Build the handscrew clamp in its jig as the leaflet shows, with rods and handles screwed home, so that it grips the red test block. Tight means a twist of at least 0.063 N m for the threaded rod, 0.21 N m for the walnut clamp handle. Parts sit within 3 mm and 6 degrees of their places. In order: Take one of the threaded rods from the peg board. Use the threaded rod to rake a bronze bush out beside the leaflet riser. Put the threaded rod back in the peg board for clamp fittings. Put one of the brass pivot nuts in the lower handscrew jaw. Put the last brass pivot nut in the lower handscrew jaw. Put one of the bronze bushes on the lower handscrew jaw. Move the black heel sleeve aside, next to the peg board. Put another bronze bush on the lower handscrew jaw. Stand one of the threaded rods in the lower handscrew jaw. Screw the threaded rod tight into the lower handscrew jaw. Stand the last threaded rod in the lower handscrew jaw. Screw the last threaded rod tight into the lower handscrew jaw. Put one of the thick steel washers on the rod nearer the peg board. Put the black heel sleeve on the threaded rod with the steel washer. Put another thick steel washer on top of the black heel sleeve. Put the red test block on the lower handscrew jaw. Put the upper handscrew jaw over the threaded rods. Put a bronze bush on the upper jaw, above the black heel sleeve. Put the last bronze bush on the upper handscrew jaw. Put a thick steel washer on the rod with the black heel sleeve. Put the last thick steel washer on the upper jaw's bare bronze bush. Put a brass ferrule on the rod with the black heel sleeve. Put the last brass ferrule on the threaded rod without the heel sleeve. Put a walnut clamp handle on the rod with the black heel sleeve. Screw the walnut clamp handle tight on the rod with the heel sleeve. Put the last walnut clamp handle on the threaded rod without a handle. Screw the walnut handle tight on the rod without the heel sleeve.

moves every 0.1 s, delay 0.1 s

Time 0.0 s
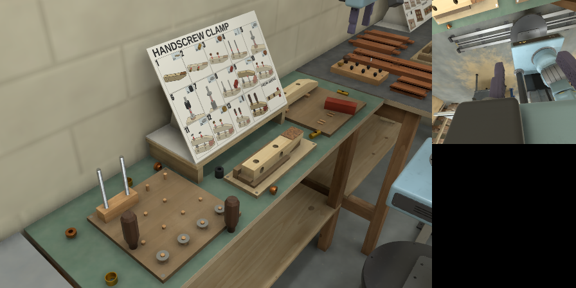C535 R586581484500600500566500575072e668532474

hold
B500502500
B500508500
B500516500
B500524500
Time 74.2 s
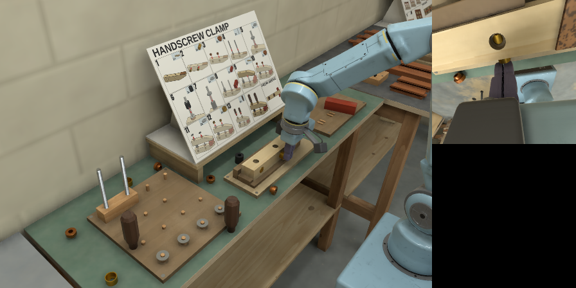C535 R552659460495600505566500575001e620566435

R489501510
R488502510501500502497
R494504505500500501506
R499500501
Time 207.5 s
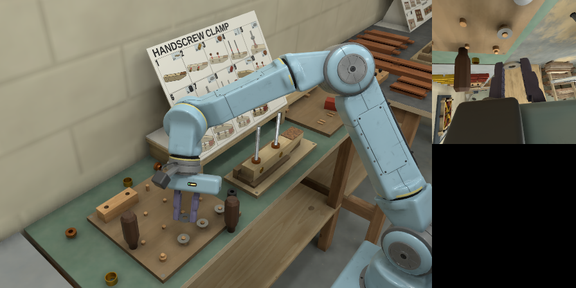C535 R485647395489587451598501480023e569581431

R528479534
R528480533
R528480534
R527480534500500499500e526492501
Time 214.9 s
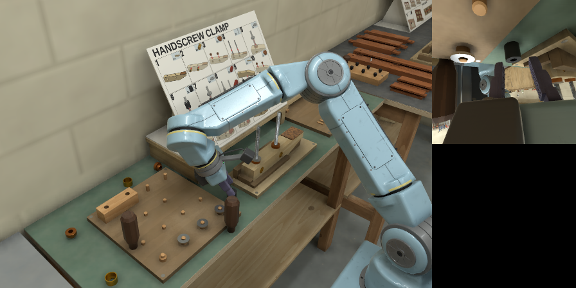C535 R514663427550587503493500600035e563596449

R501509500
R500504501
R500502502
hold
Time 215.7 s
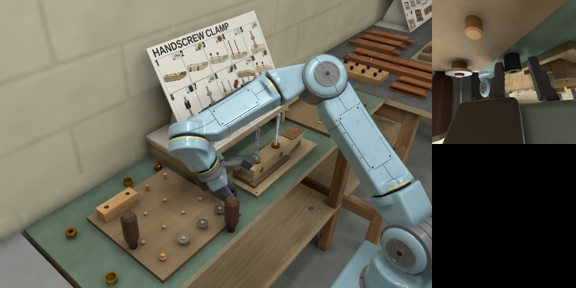C535 R514665427550587503493500600024e563597450

hold
hold
hold
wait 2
R501486501500499500500
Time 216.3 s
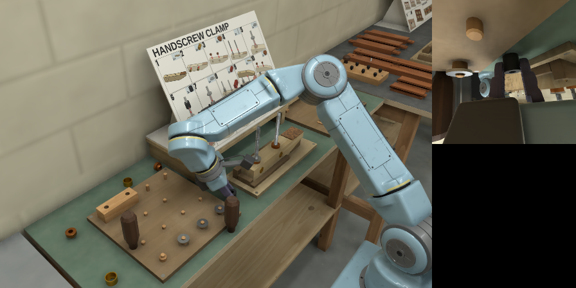C535 R514665427550587503493500600022e562597450

R502471504500498500500e510485490
R505461509500496500500e515480487
R507457515500494499500e519477484
R509455518500493499500
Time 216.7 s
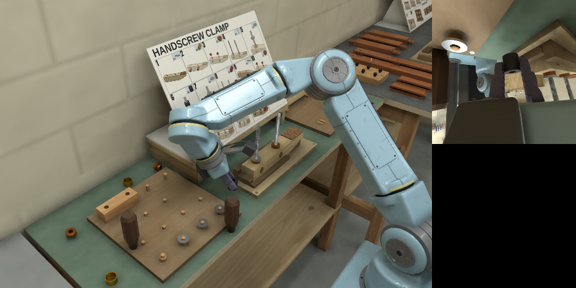C535 R515652430549587505489500599022e569589444

R510458519500493500500
R511459522500493500500
R513460525500493500500
R514463527500493500500
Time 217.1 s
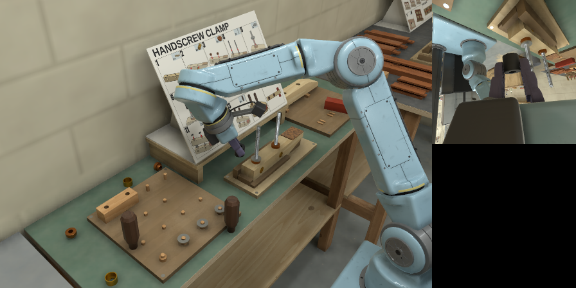C535 R519635438548587510479500598022e576581437

R515466528500493500500e517488487
R512480523500494499500e512493494
R509493516500496499500e508497499
R504499508
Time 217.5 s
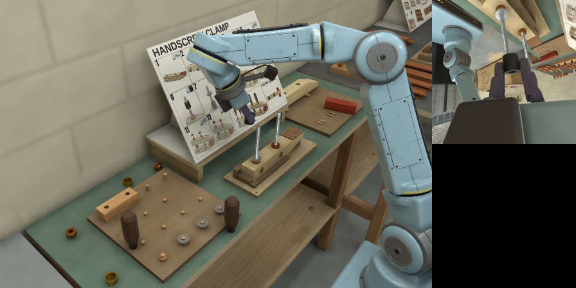C535 R526621450547587515469500595022e583576432

R501500503500499500500
hold
hold
R508503494501500500500
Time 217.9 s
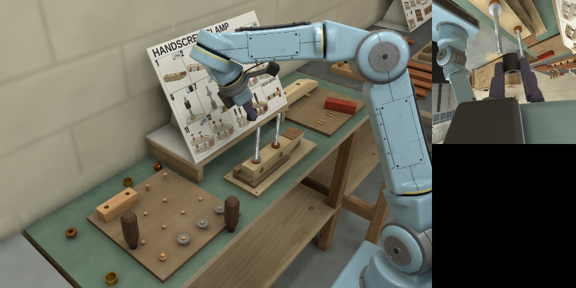C535 R527621451547587516468500595022e584576432

R515505489501500499500
R512505492
R503506498
R500508500
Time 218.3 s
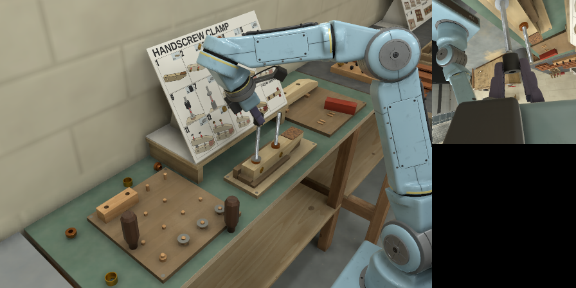C535 R531623448548586517468500595022e587574430

R500508499
R500506500
hold
hold
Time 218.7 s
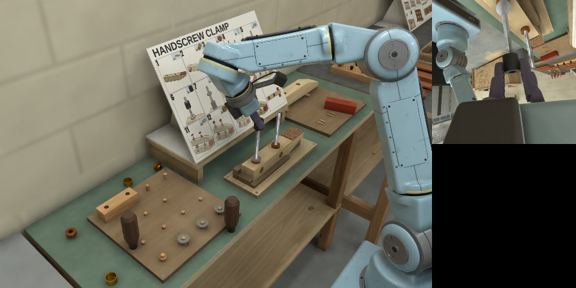C535 R531626448548586516468500595022e587574431

hold
R500514500
R500528500e498508517
R500533501e497510521
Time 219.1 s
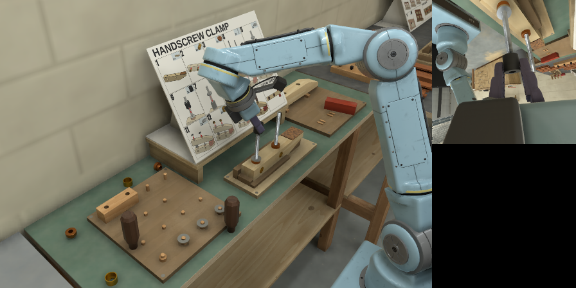C535 R531630448548586517468500595022e587575433

R500533500e497511519
R500533500e496511518
R500531500e495511517
R500521500
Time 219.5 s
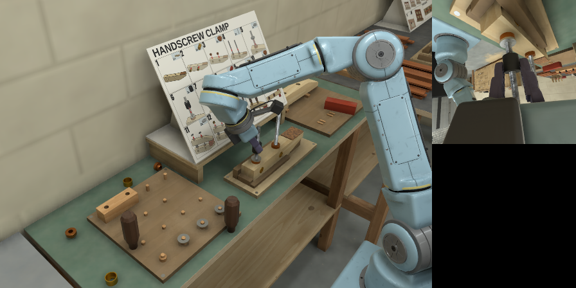C535 R531645449548586516468500595022e585580441

R500511500
R500504500
hold
hold
R500503500499500500514
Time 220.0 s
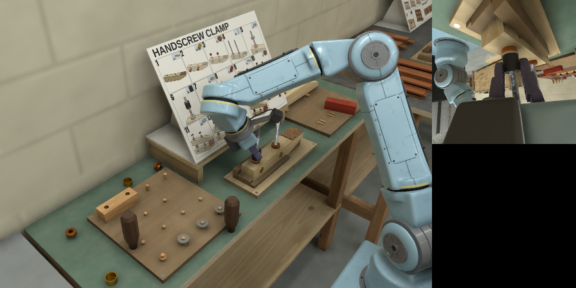C535 R531649448548586517468500595022e584582444

R500503500499500500506
hold
hold
R500499500500500500507
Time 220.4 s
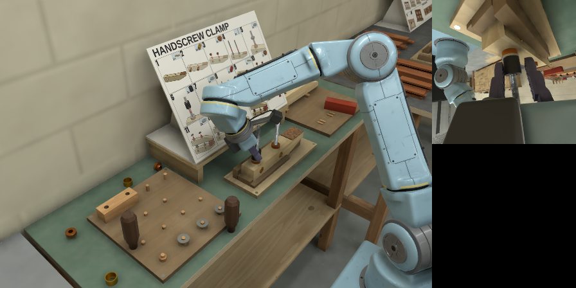C535 R531650448548586516468500595028e584582445

R501499498
R501489498
R500471499
R500457499e508485477
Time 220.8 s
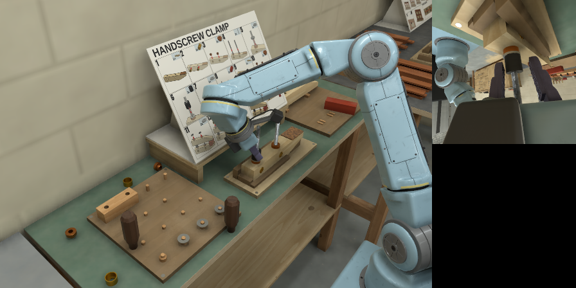C535 R531646448548586516468500595035e586579441

R500454499e507486477
R497461497500502500500e501490480
R492471490500505500505e493496486
R485488480500510500500e484503495
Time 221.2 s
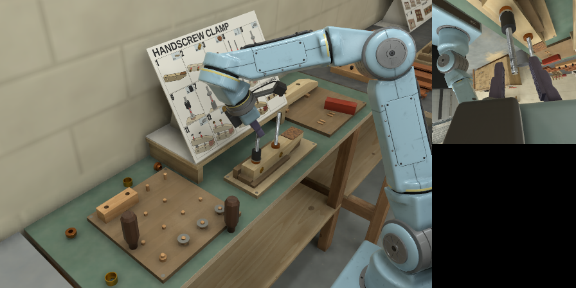C535 R531629447548587515469500595035e587575434

R477506470501515500500e474511505
R471518464500519499497
R470521462500520500500
R471520461500519500500
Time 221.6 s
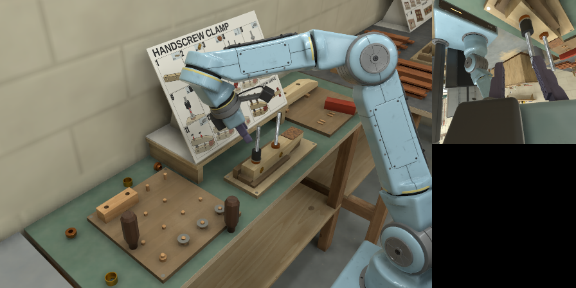C535 R521630435550586505490500599038e577579434

R470520461500519500500e467523509
R469521461500520501500
R470520462499520501500
R470520461499520501500
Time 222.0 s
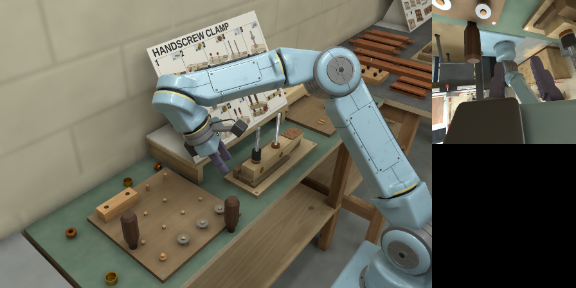C535 R506640416549586489523499597037e559591437

R468521461500520500500e470523498
R469520462500520501500e472523497
R469520462499520501500e474521494
R472521466499518501500e478519493
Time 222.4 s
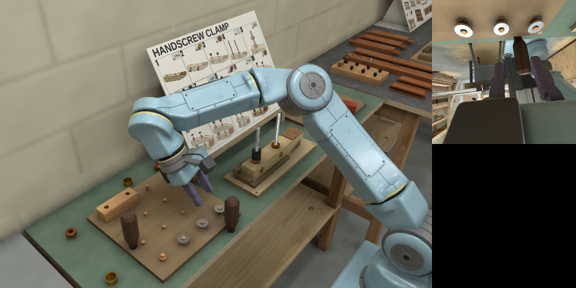C535 R494648401544586477548499588037e549598436

R478524475500514501500e482517496
R486520485500509501500
R494509494
hold
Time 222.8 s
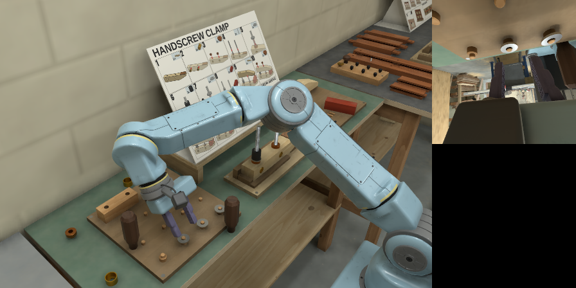C535 R484657389538586467566500575037e541606434

hold
hold
R501508500
R501516500
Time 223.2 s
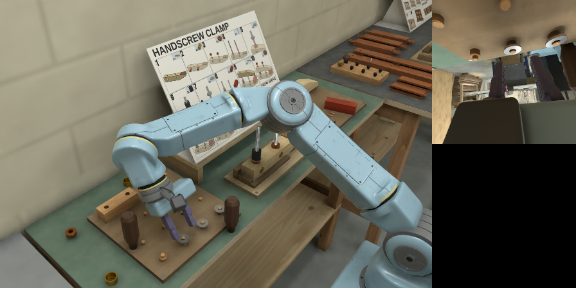C535 R484658389538587467566500575037e541606434

R500515500
R500508500
R501504501
hold
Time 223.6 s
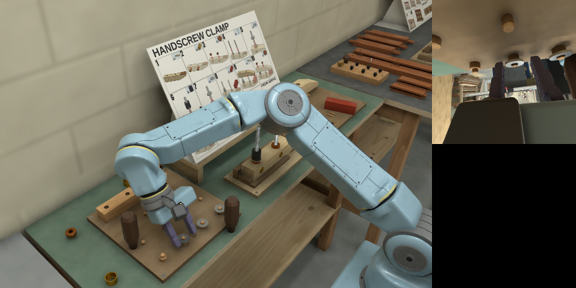C535 R484663389538587467566500575037e540607435

hold
R500500500500500500463
hold
hold
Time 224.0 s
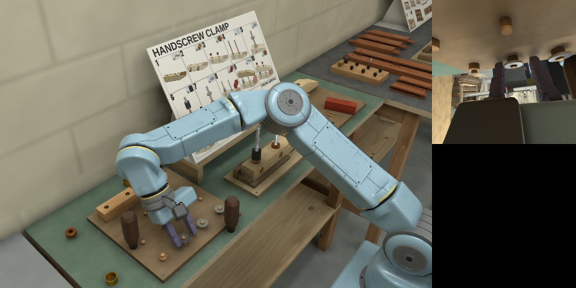C535 R484663389538587467566500575026e540607436

hold
hold
hold
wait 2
R503487504500498500500
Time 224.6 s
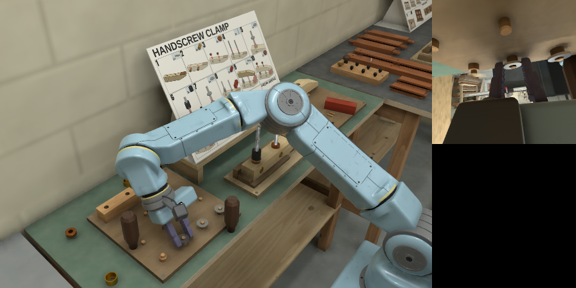C535 R484663390538587467566500575025e540607436

R508474511500495500500
R516471524500489500500e516485504
R524474537500483500500e521483509
R527475541500480499500e524481508
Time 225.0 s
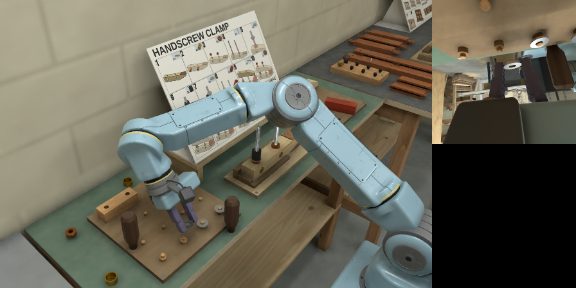C535 R488655395540587471559500581025e545603436

R528475541500479499500e525479504
R528476542500479499500e527478501
R529475543500479499500e529477499
R528474543501479500500e529477497
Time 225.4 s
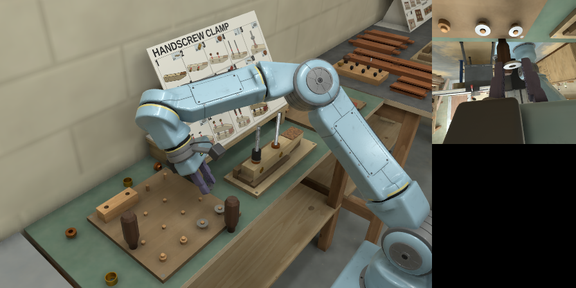C535 R500644413547587484532501595025e556594438

R528474543501479500500
R527475542500480499500
R526476542500480499500
R527475542501480500500
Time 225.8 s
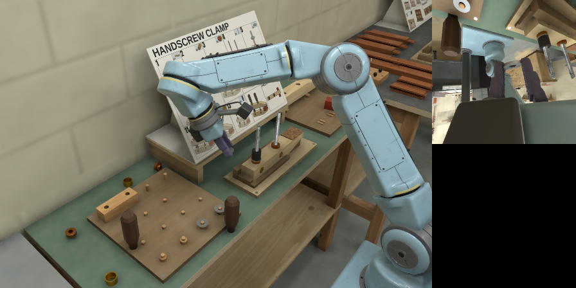C535 R513632432550587499501501600025e569584436

R527476541501480500500e528483491
R521486534500483499500
R515496525500488499500
R507500512501494500500
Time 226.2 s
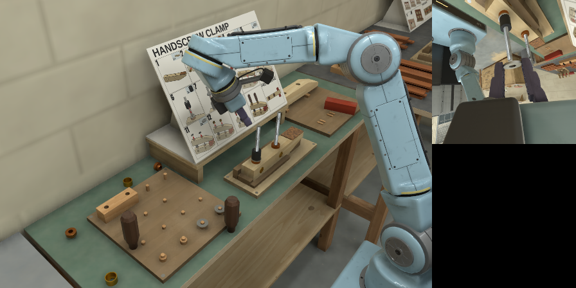C535 R524623449548587513473500596025e580577432

hold
hold
hold
R506503497
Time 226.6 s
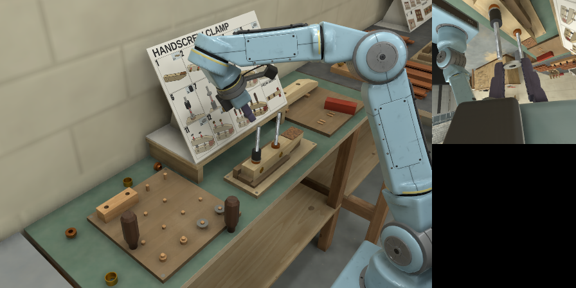C535 R526623452547587516468500595025e583576432

R512505494
R515506493
R513506493
R508506495
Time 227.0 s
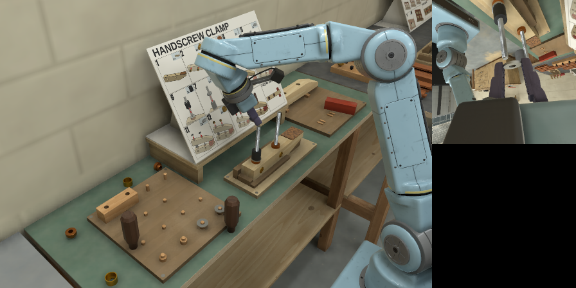C535 R530625450547587517468499595025e587574431

R502505498500500499500
R500507500e499503507
R500509500
hold
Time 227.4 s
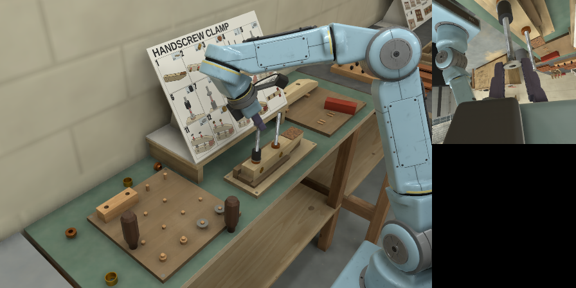C535 R532628448548586516468500595025e588574431

R500502500
hold
hold
R500515500
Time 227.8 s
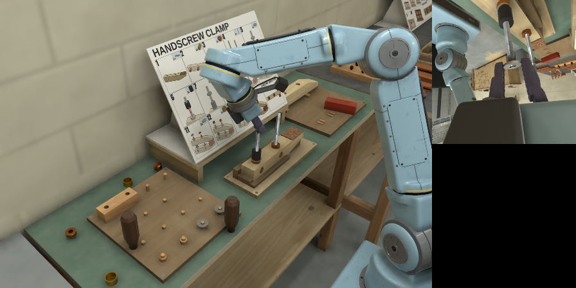C535 R532629448548586516468500595025e588574432

R500531500
R500538501
R500534500e496512520
R500523500
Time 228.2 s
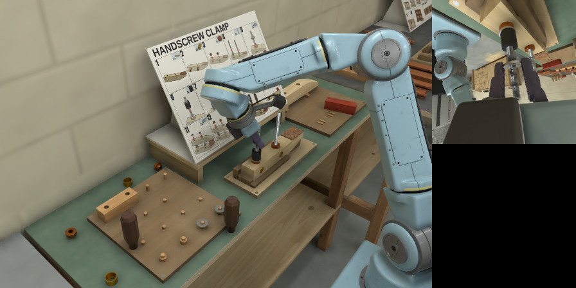C535 R532644448548586516468500595025e586579440

R500511500
R500505500
hold
hold
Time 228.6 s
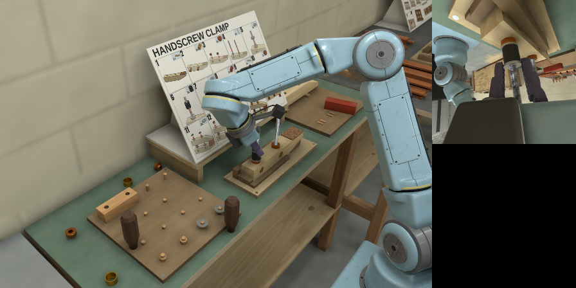C535 R532646448548586517468499595025e586580441

R501502500499500500515
R501502500499500500506
hold
hold
